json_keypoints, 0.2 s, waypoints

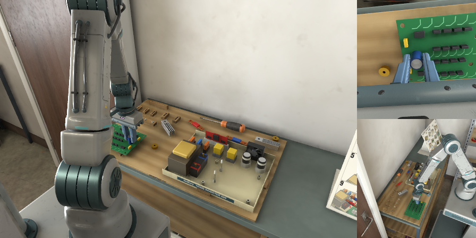R 389 216 62, 0 0 -100, -6 100 0, 21. Base. Camera -158 -390 702, 67 47 -57, 56 -83 -2
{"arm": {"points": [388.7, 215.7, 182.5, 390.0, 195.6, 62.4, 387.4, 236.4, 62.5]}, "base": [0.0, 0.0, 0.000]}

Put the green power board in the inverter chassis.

{"arm": {"points": [389.1, 204.4, 201.3, 389.8, 195.0, 81.3, 388.5, 214.9, 81.4]}}
